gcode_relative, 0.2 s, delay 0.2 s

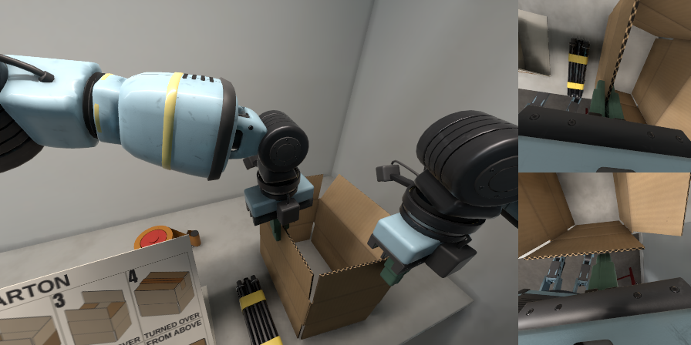R 350 -204 1064, 0 0 -100, 35 -94 0, 0. L 453 -43 1035, 3 -8 -100, 35 -93 8, 3. Base. Head 0 34. Camera 186 0 1365, 83 0 -56, 0 -100 0

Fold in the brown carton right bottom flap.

T1 G91 G1 X3.6 Y1.9 Z4.8
T2 G91 G1 X0.0 Y0.0 Z0.0 A0.0 B0.0 C0.0 S0.0
